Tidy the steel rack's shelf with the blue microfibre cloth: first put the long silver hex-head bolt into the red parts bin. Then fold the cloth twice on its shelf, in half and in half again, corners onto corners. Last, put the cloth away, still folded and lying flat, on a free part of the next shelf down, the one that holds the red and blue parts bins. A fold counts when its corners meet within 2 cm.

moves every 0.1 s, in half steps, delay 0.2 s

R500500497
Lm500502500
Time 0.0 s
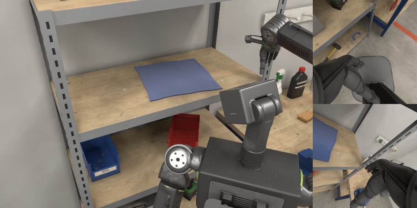C534 R597621493500600500534500594081t513490603i518589604m503590605r489590602l476588586e632598411 L547831418544566439501432427081t513510603i518411604m503410605r489410602l476412586e497733384

Li498500500m500516499r500509501l500502501
Li497500500m500537488r500536496l502521506
Li496500500m501546468r502553473l505545497
Li497500500m502534463r502543457l506551473
Lr502519463l504531460
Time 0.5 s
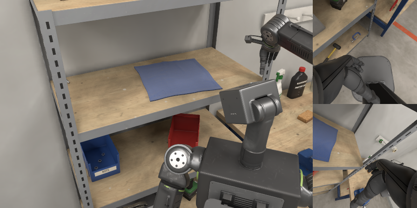C534 R597621493500600500534500594081t513490603i518589604m503590605r489590602l476588586e632598411 L547831418544566439501432427068t513510603i515411604m504449592r489448596l478436591e497733384

Ll501509469
Lm500501494l500500488
Lr500500496l500500497
L502490503504502499500t500494501i500506501l501500498e488496501
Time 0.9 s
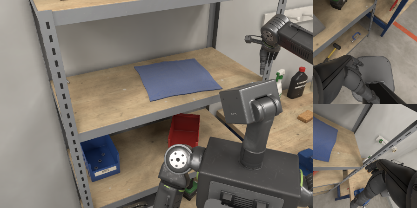C534 R597621493500600500534500594081t513490603i518589604m503590605r489590602l476588586e632598411 L547831418544566439501432427061t513511603i513411604m505463565r491467559l482467552e497733384

L504478512509504496500t500491500i499511498e472492506
L509458526520510493500t500489495i500512493e451486512
L512440539528514487500t500487488i500513486e438482514
L515428546535516483500t500489487i500510489e438478512
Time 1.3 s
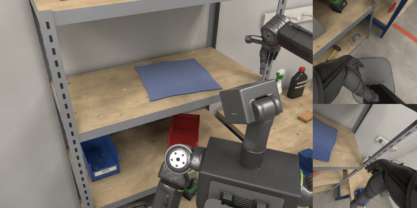C534 R597621493500600500534500594081t513490603i518589604m503590605r489590602l476588586e632598411 L547827420544568442498436423045t513501603i513423602m505464563r491467556l482467550e493732385

L516422548537518482500t500489491i500509494
L518420549537518482500t500497499i500502500m500500499r500500499
L519418551537518482500t500489498i501510497m500500498r500500498l500500498
L517418552538518481500t500497499i500502499m501500500r500500499l500499500
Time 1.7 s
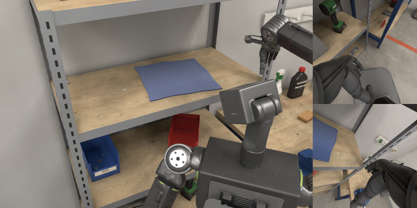C534 R597621493500600500534500594081t513490603i518589604m503590605r489590602l476588586e632598411 L550815429545576452484454413027t513488591i513434592m505464562r491467556l482467550e483728387

L517420552539518483500t501491497i501508498m500500499r500499499l500500499
L517420552539518483500t500502500i499497502m500500501r500500501l500500501
L516422553539518483500r500500501
L511422554538518481500i499495501
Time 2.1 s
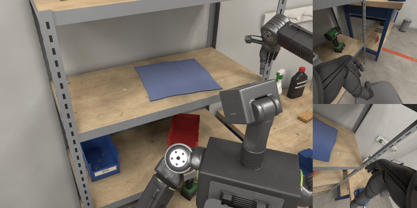C534 R597621493500600500534500594081t513490603i518589604m503590605r489590602l476588586e632598411 L553803438547580463473474407017t513481590i514441590m505464561r492466555l482467549e477725388

L508424554538518481500
L505422559535522483500
L501422564529524488500
L496418574518530494500
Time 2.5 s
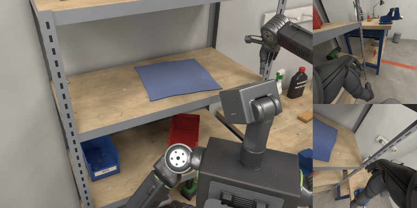C534 R597621493500600500534500594081t513490603i518589604m503590605r489590602l476588586e632598411 L555788449553582478459502409023t513485591i513436592m505464562r492467556l482467550e467722397

R502498499 L493412583507536500500e434458658
L488410590501542504500e437434691
L482410595496544508500e450408702
L474412595496544511500e466392687
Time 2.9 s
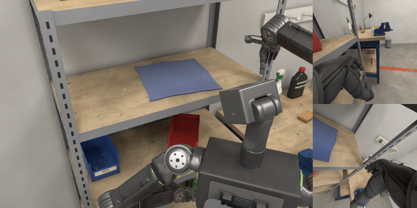C534 R597621493500600500534500594081t513490603i518589604m503590605r489590602l476588586e632598411 L553773463549583473441509420023t513485591i513436591m505464562r492467556l482467550e456715422

L470414599496542511500e486402647
L473420586497538510500
L481432567496532505500
L489452541497522502500
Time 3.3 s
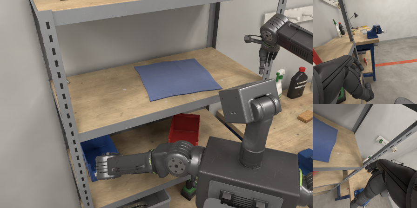C534 R597621493500600500534500594081t513490603i518589604m503590605r489590602l476588586e632598411 L548759480535585460423502437023t513485591i513436591m505464562r492467556l482467550e452699449

hold
hold
hold
hold
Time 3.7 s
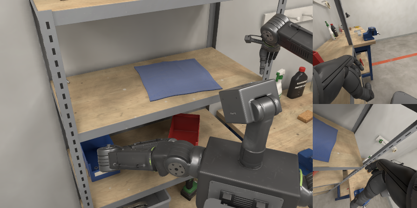C534 R597621493500600500534500594081t513490603i518589604m503590605r489590602l476588586e632598411 L546753485530585456417500445023t513485591i513436591m505464562r492467556l482467550e453698453

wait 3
L502498496
L504498495
hold
L502498496
hold
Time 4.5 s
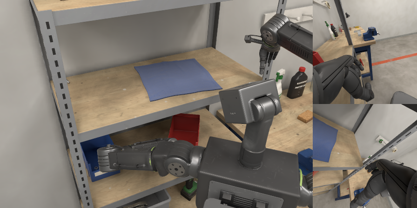C534 R597621493500600500534500594081t513490603i518589604m503590605r489590602l476588586e632598411 L546753485530585456417501445023t513485591i513436591m505464562r492467556l482467550e453698453

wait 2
R502502496
R502506496e498506501 L500498497e498502501
R502510496e498512501 Le497504502
R502516496e498518501 Le498506504
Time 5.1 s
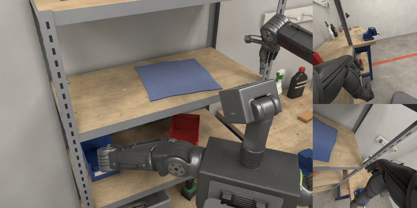C534 R597621493500600500534500594081t513490603i518589604m503590605r489590602l476588586e632598411 L546753485530585456417501445023t513485591i513436591m505464562r492467556l482467550e453698453

R502520496e500522503 L502496499e496508505
R502526496e500528503 Le496510505
R502530496e500532503 Le494512505
R502534496e498538501 Le494514505
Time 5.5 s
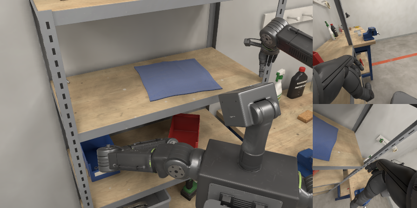C534 R597625493500600500534500594081t513490603i518589604m503590605r489590602l476588586e632602411 L546753485530585456417501445023t513485591i513436591m505464562r492467556l482467550e452699454

R502538496e498540501 Le494514505
R502542496e498544501 Le494516505
R502544496e500548503 Le494516505
R502548496e500550503 Le494518505
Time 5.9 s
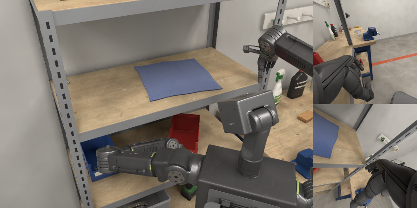C534 R597631493500600500534500594081t513490603i518589604m503590605r489590602l476588586e632609411 L546753485530585456417501444023t513485591i513436591m505464562r492467556l482467550e451701455

R502550496e500552503 Le495518506
R502552496e498552501 Le494518505
R502554496e500552500 Le495518504
R502554496e501552502 Le495518504
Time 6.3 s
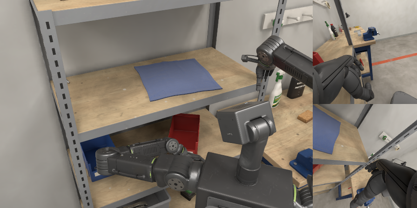C534 R597640493500600500534500594081t513490603i518589604m503590605r489590602l476588586e632617411 L546753485530585456417501444023t513485591i513436591m505464562r492467556l482467550e450704455

R502556496e501552502 Le497520502
R502556496e501552502 Le497520502
R502554496e501552502 Le497520502
R502552496e501552502 Le498522501
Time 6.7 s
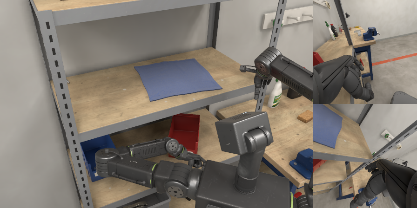C534 R597650493500600500534500594081t513490603i518589604m503590605r489590602l476588586e632626411 L546752485530585456417501444023t513485591i513436591m505464562r492467556l482467550e449707456

R502550496e500552503 Le498524501
R502550496e498552501 Le497526500
R500548497e497552502 Le499530498
R500544497e497552502 Le500534500
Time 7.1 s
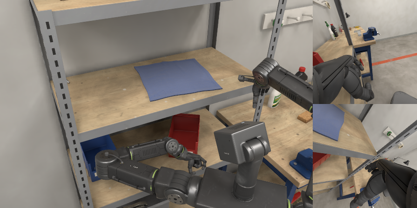C534 R597660493500600500534500594081t513490603i518589604m503590605r489590602l476588586e632635411 L546752485530585456417501444023t513485591i513436591m505464562r492467556l482467550e449710456

R500540497e495552504 L502500496e500538500
R502536496e497546502 Le500538500
R502532496e498540501 L500500497e500536500
R502528496e498530501 Le501532502
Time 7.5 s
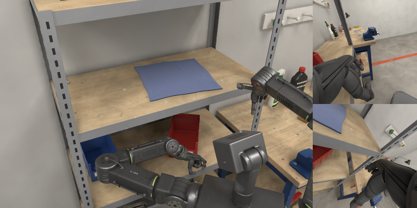C534 R597667493500600500534500594081t513490603i518589604m503590605r489590602l476588586e632644411 L547752485530585456417501444023t513485591i513436591m505464562r492467556l482467550e449716456

R502524496e498524501 L500500497e501530502
R502518496e498520501
R502514496e500514503
Re500510503
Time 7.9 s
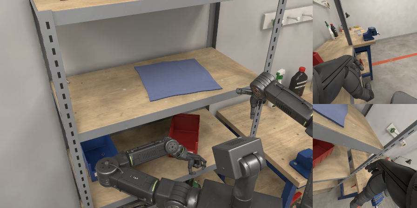C534 R597671493500600500534500594081t513490603i518589604m503590605r489590602l476588586e632648411 L546753485530585456417500445023t513485591i513436591m505464562r492467556l482467550e449720456

Le500506500
Le500504500
Le500502500
Le500502500
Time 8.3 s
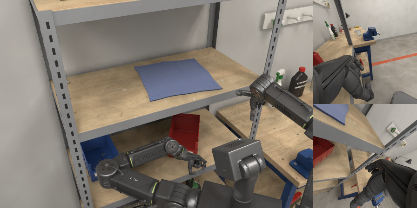C534 R597672493500600500534500594081t513490603i518589604m503590605r489590602l476588586e632650411 L546753485530585456417501444023t513485591i513436591m505464562r492467556l482467550e449722456

R500500497 Le500502500
Le500502500
Le500502500
Le500502500
L500498497
R502504496 Le502520503
R502512496 L500496497e504540505
R502524496e498524501 Le506554508
R500532497e498532501 Le506560511
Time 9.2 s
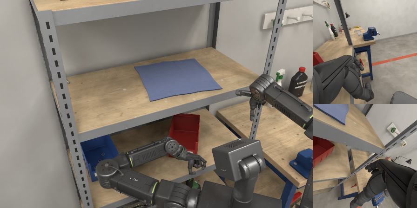C534 R597673493500600500534500594081t513490603i518589604m503590605r489590602l476588586e632651411 L546753485530585456417500445023t513485591i513436591m505464562r492467556l482467550e449725456

R500538497e500540503 L500500497e508564514
R502538496e500542503 Le509562516
R502534496e500538503 Le509554516
R502526496e498528501 L502500496
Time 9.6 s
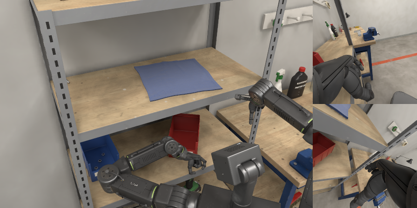C534 R597679493500600500534500594081t513490603i518589604m503590605r489590602l476588586e632657411 L546752485530585456417501444023t513485591i513436591m505464562r492467556l482467550e450736458

hold
R502506496
hold
hold
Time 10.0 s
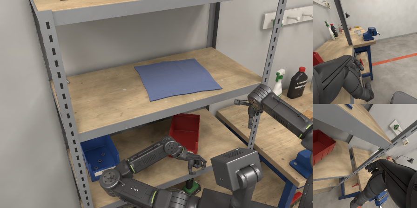C534 R597683493500600500534500594081t513490603i518589604m503590605r489590602l476588586e632661411 L546752485530585456417501445023t513485591i513436591m505464562r492467556l482467550e451740459

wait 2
L498492501504500502500
L491478504511498502500e492468489
L484460509522496503500e482432473
L482442509534496505500e479396456
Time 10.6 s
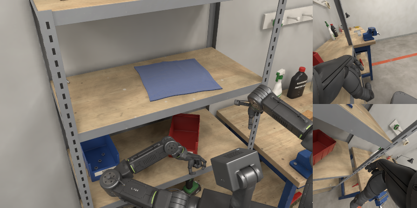C534 R597683493500600500534500594081t513490603i518589604m503590605r489590602l476588586e632661411 L546752485530585456417501445023t513485591i513436591m505464562r492467556l482467550e451740460

L485426507544496509500e483374445
L492414503551500511500e495354434
L506410498557504515500e514340426
L523412490557508519500e532338423
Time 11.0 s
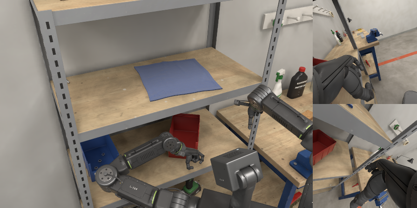C534 R597683493500600500534500594081t513490603i518589604m503590605r489590602l476588586e632661411 L543742488527593477418510444023t513485591i513436591m505464562r492467556l482467550e448718450

L535422483556512520500e549348422
L544438479550514522500e560364427
L546454478543514520500e563390437
L541470478533514517500e555418450
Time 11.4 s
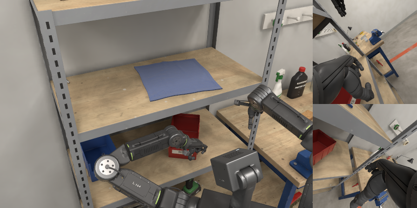C534 R597683493500600500534500594081t513490603i518589604m503590605r489590602l476588586e632661411 L545729488517598505415517451023t513485591i513436591m505464562r492467556l482467550e452697440

L531482484521510511500e540448467
L517492489512506506500e522472483
Le508490494
L502498496
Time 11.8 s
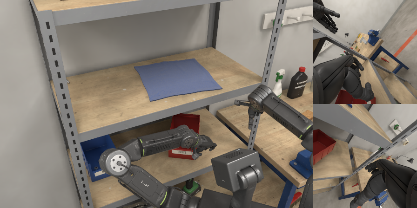C534 R597683493500600500534500594081t513490603i518589604m503590605r489590602l476588586e632661411 L552722485506596526409516462023t513485591i513436591m505464562r492467556l482467550e463679430

hold
hold
hold
R500494497 L500494497
R500486497e498488501 L500486497e501488502
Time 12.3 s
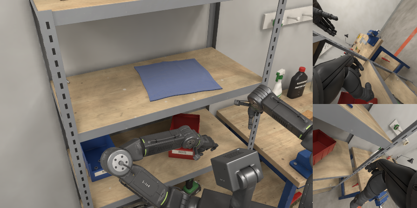C534 R597683493500600500534500594081t513490603i518589604m503590605r489590602l476588586e632661411 L553722485506596528409516463023t513485591i513436591m505464562r492467556l482467550e464679430

R500476497e501478502 L500476497e501476502
R502468496e503466500 L502468499e503462500
R502460496e501458502 L502458496e501456502
R503450498e498452501 L502450496e501450502
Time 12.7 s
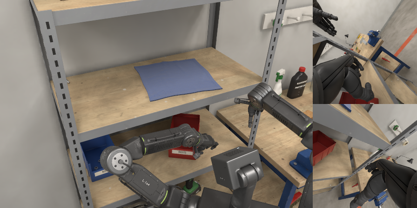C534 R597680493500600500534500594081t513490603i518589604m503590605r489590602l476588586e632658411 L552719485506596527409516463023t513485591i513436591m505464562r492467556l482467550e463676429

R503440498e497448502 L502440496e500448503
R500434497e494446502 L500436497e500448503
R500436497e496446501 L500436497e501448502
R500442497e498448501 L502442499e501446502
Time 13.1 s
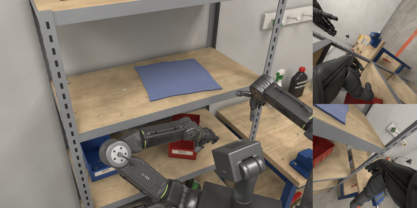C534 R597670493500600500534500594081t513490603i518589604m503590605r489590602l476588586e631649411 L553709485506596527409516463023t513485591i513436591m505464562r492467556l482467550e463667430

R502446496e500448500 L500446497e501446502
R502448496e503448500 L502448496e501446502
R502446496e500448500 L502446496e500446500
R502446496e500448500 L502444496e501446502
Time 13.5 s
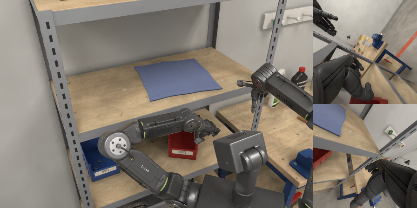C534 R597660493500600500534500594081t513490603i518589604m503590605r489590602l476588586e631640411 L553699485506596527409516463023t513485591i513436591m505464562r492467556l482467550e463658430

R502448496e500448500 L500446497e501446502
R502446496e500448500 L500446497e501446502
R502448496e501448502 L500448497e501446502
R502446496e500448500 L502446496e501446502
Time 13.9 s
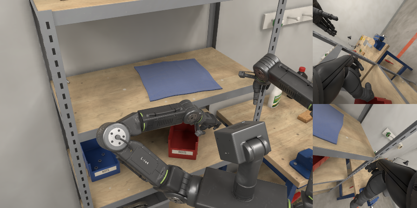C534 R597651493500600500534500594081t513490603i518589604m503590605r489590602l476588586e631630411 L552690485506596527409516463023t513485591i513436591m505464562r492467556l482467550e463649430

R502448496e501448502 L502448496e501446502
R502444496e498448501 L502446496e501446502
R502446496e501448502 L500448497e501446502
R502446496e498448501 L500446497e501446502
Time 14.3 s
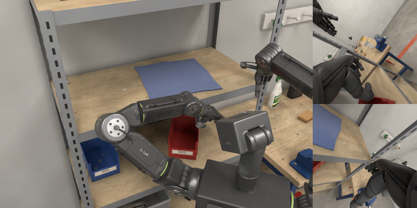C534 R597642493500600500534500594081t513490603i518589604m503590605r489590602l476588586e631621411 L553681485506596527409516463023t513485591i513436591m505464562r492467556l482467550e463639430

R500446497e498448501 L500444497e501448502
R500448497e501448502 L503448498e501446502
R502444496e498448501 L502444496e501446502
R502446496e500448500 L502446496e501446502
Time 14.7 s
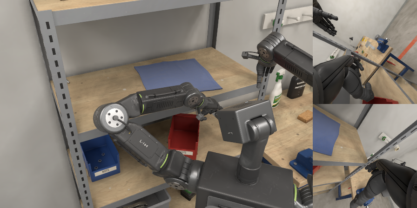C534 R597634493500600500534500594081t513490603i518589604m503590605r489590602l476588586e631614411 L552672485506596527409516463023t513485591i513436591m505464562r492467556l482467550e463633430

R502446496e500448500 L502446496e500448500
R502448496e500448500 L502448496e501448502
R502448496e500448500 L502448496e501448502
R502448496e501448502 L500448497e501448502
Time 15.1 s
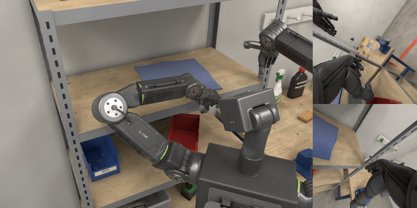C534 R597623493500600500534500594081t513490603i518589604m503590605r489590602l476588586e631603411 L553662485506596527409516463023t513485591i513436591m505464562r492467556l482467550e463621430

R502446496e501448502 L500446497e500446500
R502446496e501448502 L502446496e500446500
R502448496e501448502 L502448496e503446500
R502454496e503450500 L502454496e503446500
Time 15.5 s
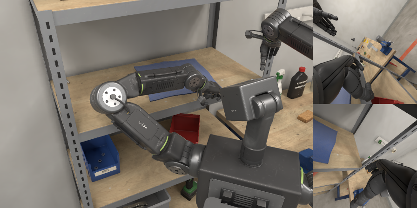C534 R597614493500600500534500594081t513490603i518589604m503590605r489590602l476588586e631593411 L552653485506596527409516463023t513485591i513436591m505464562r492467556l482467550e463612430

R502464496e504452499 L502464496e503450500
R502474496e503466500 L502474496e501464502
R502484496e502480499 L500484497e501480502
hold
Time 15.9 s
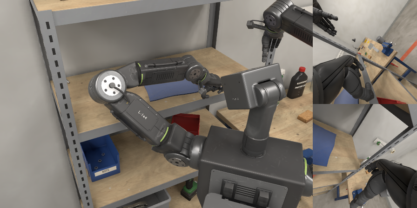C534 R597608493500600500534500594081t513490603i518589604m503590605r489590602l476588586e632585411 L553647485506596527409516463023t513485591i513436591m505464562r492467556l482467550e464603430

hold
hold
hold
L488496511499494498500t500501500e493510508
L473494531499486498500e485518514
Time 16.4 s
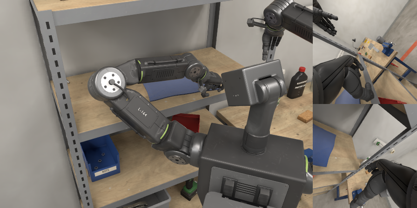C534 R597607493500600500534500594081t513490603i518589604m503590605r489590602l476588586e632584411 L552646485506596527409516463023t513485591i513436591m505464562r492467556l482467550e463603430

L452492559496474495500t500501500
L433490581494464495500
L422490592494458495500
L418488597494456495500
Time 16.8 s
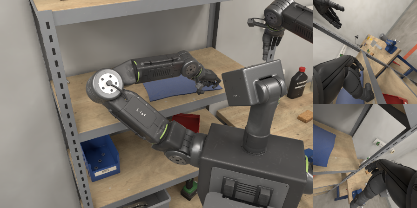C534 R597607493500600500534500594081t513490603i518589604m503590605r489590602l476588586e632584411 L545645494505597526414518451024t513486591i513436591m505464562r492467556l482467550e461606431

L418488597495456494500e511488502
L418488597495456494500
L418488597496456495500
L416488597495454496500e510496530
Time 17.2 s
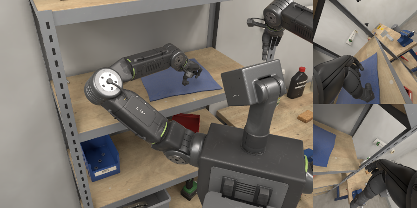C534 R597607493500600500534500594081t513490603i518589604m503590605r489590602l476588586e632584411 L531643511504598522430518431024t513486591i513436591m505464562r492467556l482467550e461605432

L414488595495454496500
L411490591494454495500
L408492580495454494500
L403494571496456495500
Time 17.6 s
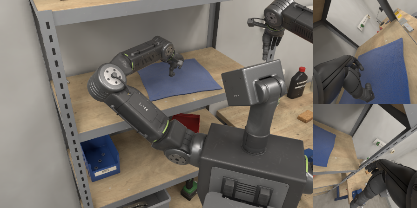C534 R597607493500600500534500594081t513490603i518589604m503590605r489590602l476588586e632584411 L516642528501598518452516414024t513486591i513436591m505464562r492467556l482467550e463605438

L399494559497460500500e515492519
L392496550496464505500e513494518
L386498539498472514500e508498514
L382502530499480521500e500504513
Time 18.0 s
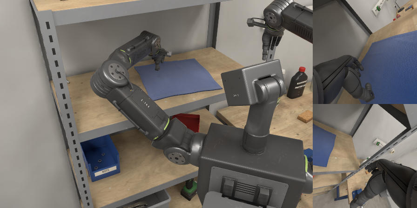C534 R597607493500600500534500594081t513490603i518589604m503590605r489590602l476588586e632584411 L498642540499599515474514404024t513486591i513436591m505464562r492467556l482467550e464604442

L377506516498486524500e495508506
L374506506498488527500
L374508496498488527500
L373508489498488527500
